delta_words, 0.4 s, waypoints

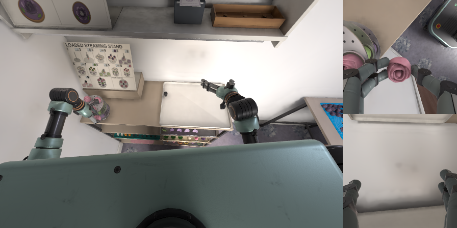R 237 459 404, -7 42 90, -100 0 -7, 126, tips 0 -75 146, 12 74 147, -12 74 147. L -458 642 283, 0 100 0, 59 0 -81, 33, tips 0 25 145, 12 -25 146, -12 -25 146. Base. Camera 1658, 0 90 44, 100 0 0

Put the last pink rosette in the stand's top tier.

R right 0 tipaway 0t500500500i500500500m500500500 L left 85 up 50 away 55 ccw 4 close 15t500491497i500507498m500508498 B500500500
